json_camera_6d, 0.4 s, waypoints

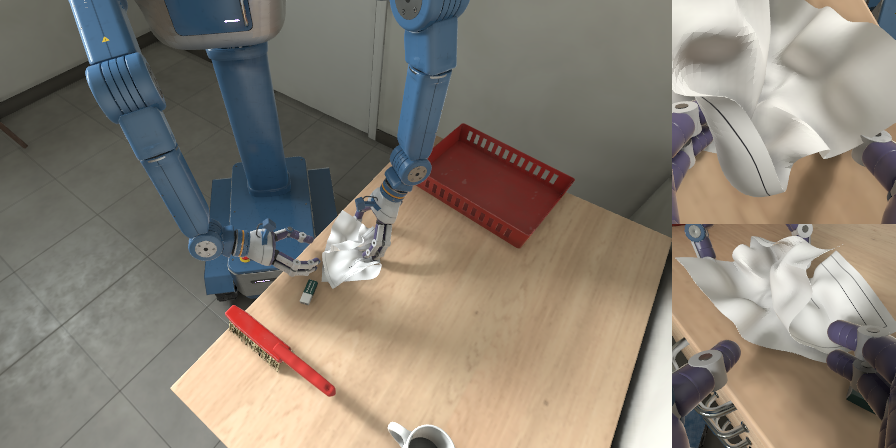R -62 66 901, 91 14 38, 18 69 -70, 60, tips 0 -39 145, 12 37 146, -12 38 147. L 68 34 952, -39 69 61, -35 -72 60, 85, tips 0 49 147, 12 -48 148, -12 -58 147. Camera 799, -2 -61 -80
{"right": {"position": [-0.062, 0.066, 0.901], "rotation": [0.365, -0.705, -0.608, 0.183, 0.695, -0.696], "gripper": 0.060, "thumb": [0.000, -0.039, 0.145], "index": [0.012, 0.037, 0.146], "middle": [-0.012, 0.038, 0.147]}, "left": {"position": [0.068, 0.034, 0.952], "rotation": [-0.855, -0.021, -0.518, -0.346, -0.720, 0.602], "gripper": 0.085, "thumb": [0.000, 0.049, 0.147], "index": [0.012, -0.048, 0.148], "middle": [-0.012, -0.058, 0.147]}}

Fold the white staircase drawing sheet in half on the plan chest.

{"right": {"position": [-0.062, 0.066, 0.901], "rotation": [0.365, -0.705, -0.608, 0.183, 0.695, -0.695], "gripper": 0.060, "thumb": [0.000, -0.039, 0.145], "index": [0.012, 0.038, 0.146], "middle": [-0.012, 0.038, 0.146]}, "left": {"position": [0.068, 0.036, 0.956], "rotation": [-0.853, -0.017, -0.521, -0.349, -0.725, 0.594], "gripper": 0.091, "thumb": [0.000, 0.054, 0.146], "index": [0.012, -0.052, 0.147], "middle": [-0.012, -0.057, 0.147]}}
